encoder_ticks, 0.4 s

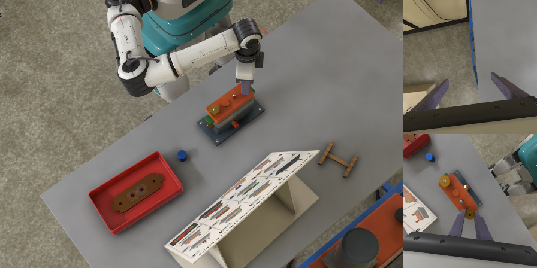R joints 108 30 -85 96 -73 102 -154, 440 -117 1050, 0 0 -100, -67 74 0, 27. L joints -35 134 26 72 129 -86 4, 493 453 1059, 0 0 -100, 0 -100 0, 128. Torso joints 330. Base. Camera 1082 -727 2562, -36 24 -90, 65 76 -6
3277,2394,1077,3141,1222,3206,293,27,1649,3576,2341,2866,3513,1071,2092,128,330,0,0,2048

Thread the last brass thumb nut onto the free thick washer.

3268,2398,1074,3149,1215,3198,295,1,1648,3576,2342,2865,3513,1071,2091,128,330,0,0,2048
